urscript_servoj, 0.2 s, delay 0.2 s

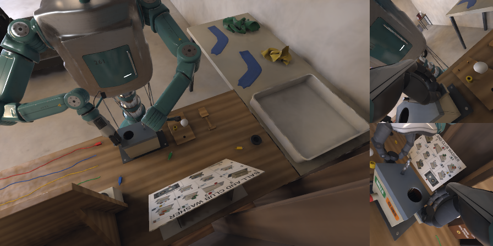R joints 64 42 -79 127 33 -79 64, 418 -98 170, 0 0 -100, 94 34 0, 26, tips 14 26 124, 24 67 125, 5 67 125. L joints 85 15 -94 70 113 -102 -124, 420 99 170, 1 0 -100, 100 0 1, 27, tips 15 -26 124, 24 -67 125, 6 -67 125. Torso joints 368. Base. Camera 852 53 863, -47 21 -86, 40 92 0
servoj([1.1185, 0.7248, -1.3728, 2.2231, 0.5840, -1.3771, 1.1202]) # right
rq_move(185) # right
set_thumb([0.014, 0.026, 0.124]) # right
set_index([0.024, 0.067, 0.125]) # right
set_middle([0.005, 0.067, 0.125]) # right
servoj([1.4765, 0.2662, -1.6338, 1.2131, 1.9713, -1.7831, -2.1685]) # left
rq_move(185) # left
set_thumb([0.015, -0.026, 0.124]) # left
set_index([0.024, -0.067, 0.125]) # left
set_middle([0.006, -0.067, 0.125]) # left
set_torso([0.368])
set_base([0.000, 0.000, 0.0000])

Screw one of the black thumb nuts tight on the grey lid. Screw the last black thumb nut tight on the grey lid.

servoj([1.2945, 0.8402, -1.4940, 2.0155, 1.2549, -0.8565, 0.0286]) # right
rq_move(150) # right
set_thumb([0.015, 0.019, 0.124]) # right
set_index([0.024, 0.074, 0.125]) # right
set_middle([0.006, 0.074, 0.125]) # right
servoj([1.4231, 0.5325, -1.5646, 1.4540, 2.0414, -1.3659, -1.5162]) # left
rq_move(156) # left
set_thumb([0.015, -0.020, 0.124]) # left
set_index([0.024, -0.073, 0.125]) # left
set_middle([0.006, -0.074, 0.125]) # left
set_torso([0.369])
set_base([0.000, 0.000, -0.0004])
